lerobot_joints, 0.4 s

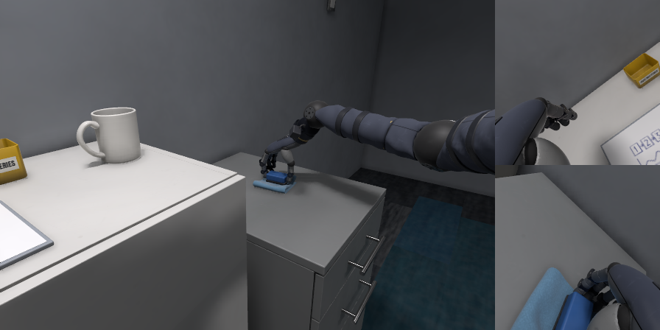R joints 47 56 -31 55 75 -58 -25, 623 -558 25, 0 0 -100, 99 12 0, 59, tips 14 9 124, 21 83 125, 4 84 125, -13 77 121, -28 79 109. L joints 117 42 -73 81 81 -99 38, 580 246 447, 0 0 -100, -100 0 0, 96, tips 15 12 123, 21 -106 124, 4 -106 125, -13 -107 122, -28 -104 102. Torso joints 432. Camera 180 142 388, 58 -73 -37, -79 -62 -1
{"right_j1.pos": 47.3, "right_j2.pos": 56.1, "right_j3.pos": -31.5, "right_j4.pos": 54.7, "right_j5.pos": 74.6, "right_j6.pos": -58.5, "right_j7.pos": -25.0, "right_grip.pos": 62, "right_thumb_x.pos": 14.5, "right_thumb_y.pos": 9.3, "right_thumb_z.pos": 124.5, "right_index_x.pos": 20.7, "right_index_y.pos": 83.5, "right_index_z.pos": 125.2, "right_middle_x.pos": 3.6, "right_middle_y.pos": 84.0, "right_middle_z.pos": 125.2, "right_ring_x.pos": -12.8, "right_ring_y.pos": 77.4, "right_ring_z.pos": 121.3, "right_little_x.pos": -27.7, "right_little_y.pos": 79.1, "right_little_z.pos": 109.1, "left_j1.pos": 116.7, "left_j2.pos": 42.1, "left_j3.pos": -73.0, "left_j4.pos": 81.5, "left_j5.pos": 80.9, "left_j6.pos": -98.8, "left_j7.pos": 37.6, "left_grip.pos": 100, "left_thumb_x.pos": 15.1, "left_thumb_y.pos": 12.0, "left_thumb_z.pos": 123.1, "left_index_x.pos": 21.1, "left_index_y.pos": -105.7, "left_index_z.pos": 124.2, "left_middle_x.pos": 4.0, "left_middle_y.pos": -106.2, "left_middle_z.pos": 125.3, "left_ring_x.pos": -12.5, "left_ring_y.pos": -106.9, "left_ring_z.pos": 121.5, "left_little_x.pos": -28.1, "left_little_y.pos": -104.4, "left_little_z.pos": 102.2, "t1.pos": 431.7}

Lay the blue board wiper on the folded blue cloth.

{"right_j1.pos": 47.3, "right_j2.pos": 56.1, "right_j3.pos": -31.5, "right_j4.pos": 54.7, "right_j5.pos": 74.6, "right_j6.pos": -58.5, "right_j7.pos": -25.0, "right_grip.pos": 83, "right_thumb_x.pos": 14.1, "right_thumb_y.pos": -3.1, "right_thumb_z.pos": 124.4, "right_index_x.pos": 20.7, "right_index_y.pos": 96.1, "right_index_z.pos": 125.3, "right_middle_x.pos": 3.5, "right_middle_y.pos": 96.5, "right_middle_z.pos": 125.1, "right_ring_x.pos": -12.8, "right_ring_y.pos": 95.9, "right_ring_z.pos": 121.3, "right_little_x.pos": -27.8, "right_little_y.pos": 96.8, "right_little_z.pos": 106.2, "left_j1.pos": 116.7, "left_j2.pos": 42.1, "left_j3.pos": -73.0, "left_j4.pos": 81.5, "left_j5.pos": 80.9, "left_j6.pos": -98.8, "left_j7.pos": 37.6, "left_grip.pos": 100, "left_thumb_x.pos": 15.1, "left_thumb_y.pos": 12.0, "left_thumb_z.pos": 123.1, "left_index_x.pos": 21.1, "left_index_y.pos": -105.7, "left_index_z.pos": 124.2, "left_middle_x.pos": 4.0, "left_middle_y.pos": -106.2, "left_middle_z.pos": 125.3, "left_ring_x.pos": -12.5, "left_ring_y.pos": -106.9, "left_ring_z.pos": 121.5, "left_little_x.pos": -28.1, "left_little_y.pos": -104.4, "left_little_z.pos": 102.2, "t1.pos": 431.7}
